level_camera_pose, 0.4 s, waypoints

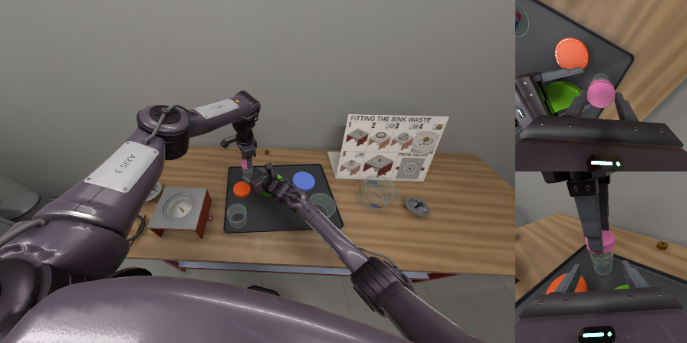R -25 625 496, -56 41 72, 79 0 62, 76. L -50 578 534, 1 100 0, -41 0 91, 52. Base. Camera 680, 0 77 63, 100 0 0
R494656374444541572579500562076 L488644383501600500459500591052 B500500500

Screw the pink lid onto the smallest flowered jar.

R494657375444541572579500561076 L488644383500600500459500591042
